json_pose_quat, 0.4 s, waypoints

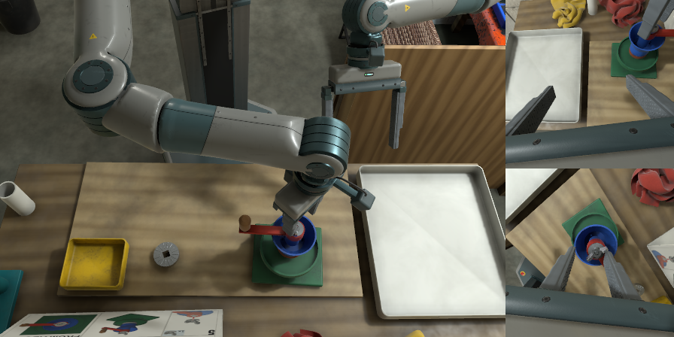R 697 -55 210, -1 0 -100, 43 -90 0, 52. L 599 122 235, 59 -12 -80, -20 -98 0, 128. Base. Camera 953 -262 958, -45 19 -87, 34 94 2
{"right": {"position": [0.697, -0.055, 0.210], "rotation": [0.000, -0.976, -0.219, 0.004], "gripper": 0.052}, "left": {"position": [0.599, 0.122, 0.235], "rotation": [0.032, 0.944, -0.096, 0.313], "gripper": 0.128}, "base": [0.000, 0.000, 0.000]}

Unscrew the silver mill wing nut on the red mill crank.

{"right": {"position": [0.715, -0.019, 0.210], "rotation": [0.002, -0.990, -0.141, 0.001]}, "left": {"position": [0.599, 0.122, 0.234]}}
